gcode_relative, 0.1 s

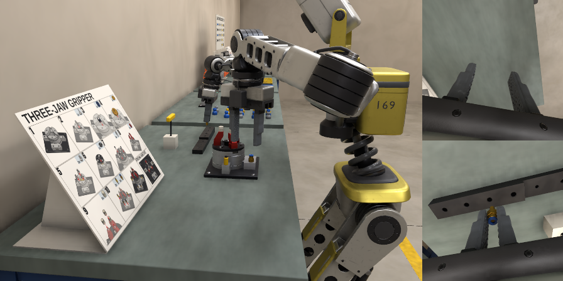R 458 -345 943, 14 0 -99, 1 100 0, 14. L 280 264 1029, 0 0 -100, -86 51 0, 50. Base. Camera 242 1135 1257, 13 -96 -26, -99 -13 0

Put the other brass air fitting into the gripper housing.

T1 G91 G1 X-10.8 Y11.6 Z3.1 A0.0 B0.0 C0.0 S0.0
T2 G91 G1 X0.0 Y0.0 Z0.0 A0.0 B0.0 C0.0 S50.3
